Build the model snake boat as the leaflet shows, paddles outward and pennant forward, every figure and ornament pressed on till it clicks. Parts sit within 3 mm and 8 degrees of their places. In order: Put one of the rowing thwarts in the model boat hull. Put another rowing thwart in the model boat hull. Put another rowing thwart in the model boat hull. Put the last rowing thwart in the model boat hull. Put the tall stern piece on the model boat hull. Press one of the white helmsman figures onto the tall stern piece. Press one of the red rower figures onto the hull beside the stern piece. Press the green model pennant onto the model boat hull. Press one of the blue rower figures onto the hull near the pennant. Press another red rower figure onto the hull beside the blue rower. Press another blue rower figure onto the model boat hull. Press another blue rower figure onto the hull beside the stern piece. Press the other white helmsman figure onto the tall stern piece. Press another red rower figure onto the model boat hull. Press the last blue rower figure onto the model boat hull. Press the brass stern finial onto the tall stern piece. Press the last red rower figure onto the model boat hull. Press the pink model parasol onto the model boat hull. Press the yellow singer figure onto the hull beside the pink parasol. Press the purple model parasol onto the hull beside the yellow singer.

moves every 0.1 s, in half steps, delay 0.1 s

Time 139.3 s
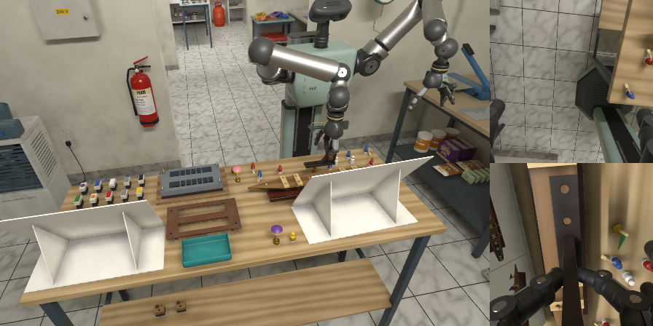C536 R578675503498600501481498598008t500486644i523577645m500511646r477578645e513582530 L685650548500600500402500479126t500576645i523398629m500426647r477398629e695559623

R557498524499500498500e553488502
R557500522
R558502519
R557504518
R559502517
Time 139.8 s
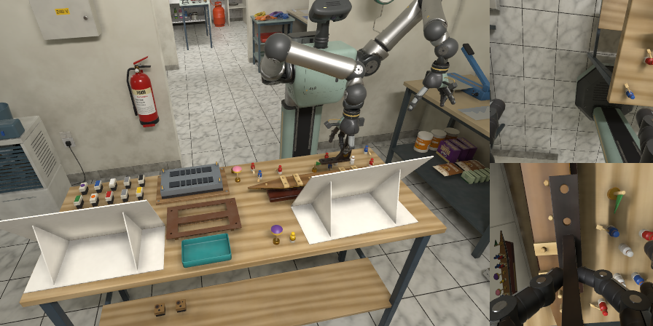C536 R595675508499600501481499598008t500486644i523577645m500511646r477578645e527581529 L685650548500600500402500479126t500576645i523398629m500426647r477398629e695559623

R561502516
R558504515
R557506513
R557504511
R558504510e560506510
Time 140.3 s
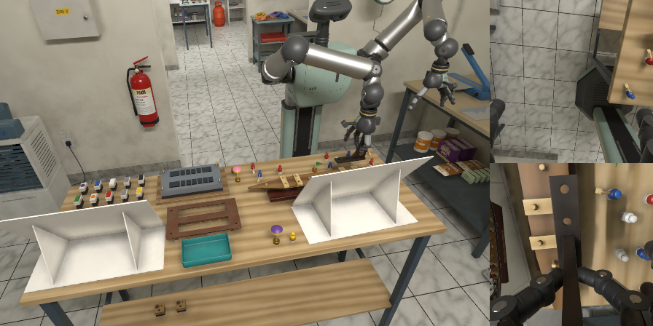C536 R611677511499600501481499598008t500486644i523577645m500511646r477578645e542583530 L685650548500600500402500479126t500576645i523398629m500426647r477398629e695559623

R558504510
R552504511
R541504509
R529502507
R518500506
